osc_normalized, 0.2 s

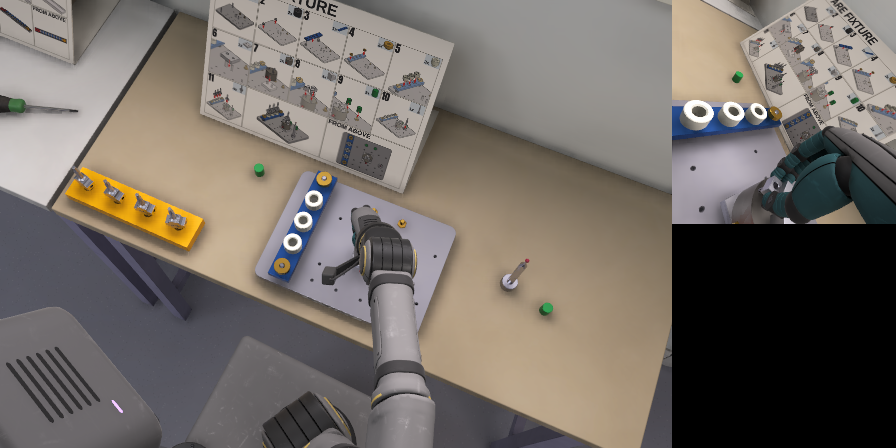R 375 66 101, -3 1 -100, 85 53 -2, 11, tips 12 27 105, 17 51 105, 4 52 104. Base. Camera 9 -63 1126, 34 16 -93, 44 -90 1

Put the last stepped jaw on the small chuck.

[-0.001, 0.009, -0.008, -0.013, -0.006, 0.000, 1.00, 0.000, 0.000, 0.000, 0.000, 0.000, 0.000, 0.000, 0.000, 0.000, 0.000, 0.000, 0.000]
